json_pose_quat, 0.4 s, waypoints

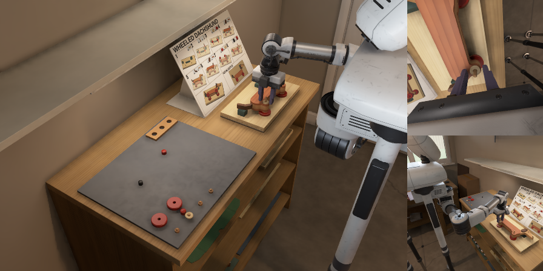R 576 -272 92, 0 0 -100, -100 1 0, 34. Base. Camera 88 900 956, 42 -64 -64, -84 -54 -1
{"arm": {"position": [0.576, -0.272, 0.092], "rotation": [0.000, -0.705, 0.709, 0.000], "gripper": 0.034}, "base": [0.000, 0.000, 0.000]}

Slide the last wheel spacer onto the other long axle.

{"arm": {"position": [0.570, -0.226, 0.123], "rotation": [0.000, -0.720, 0.694, -0.001]}}
